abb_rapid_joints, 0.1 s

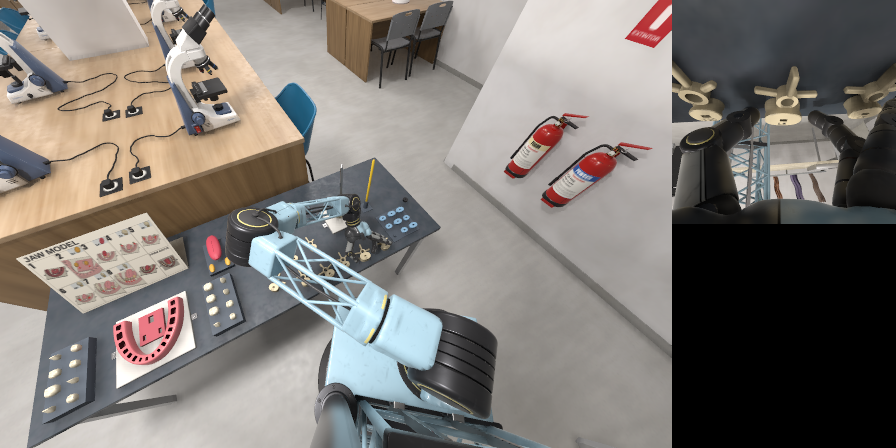R joints -72 86 -58 109 62 66 33, 481 154 30, -36 -38 -85, 60 -80 10, 66, tips 0 -45 175, 30 125 157, 0 44 178, -30 125 157. Torso joints 578. Camera 9 215 996, 54 9 -84, 16 -99 0
MoveAbsJ [-72.1,85.6,-57.8,109.4,62.4,66.1,33.4], vmax, fine, tool0;
g_MoveTo 66.1;
Set_thumb [0.0,-45.3,175.4];
Set_index [30.3,124.7,157.0];
Set_middle [0.0,44.1,177.6];
Set_ring [-30.3,124.8,156.9];
Set_torso [578.2];

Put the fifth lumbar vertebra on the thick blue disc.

MoveAbsJ [-72.3,85.6,-57.7,109.5,62.4,66.1,33.4], vmax, fine, tool0;
g_MoveTo 62.5;
Set_thumb [0.0,-42.3,175.4];
Set_index [30.3,124.7,157.1];
Set_middle [0.0,41.1,177.6];
Set_ring [-30.3,125.0,157.1];
